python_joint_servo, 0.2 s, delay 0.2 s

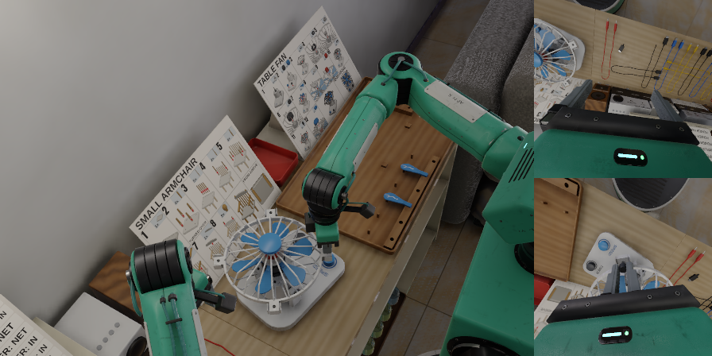R joints 93 27 -91 117 -87 89 -121, 460 -44 211, -1 0 -100, -50 86 1, 13. L joints 106 56 -76 100 105 -115 49, 537 335 428, 0 0 -100, 0 100 0, 110. Torso joints 606. Base. Camera 140 598 1322, 37 -53 -76, -87 -47 -10
right.servo_j([1.626, 0.475, -1.588, 2.040, -1.521, 1.553, -2.104])
right.gripper.move(0.013)
left.servo_j([1.851, 0.980, -1.319, 1.752, 1.832, -2.010, 0.851])
left.gripper.move(0.110)
torso.move(0.606)
base.move(0.000, 0.000, 0.000)

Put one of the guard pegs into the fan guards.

right.servo_j([1.623, 0.473, -1.590, 2.039, -1.525, 1.550, -2.103])
right.gripper.move(0.000)
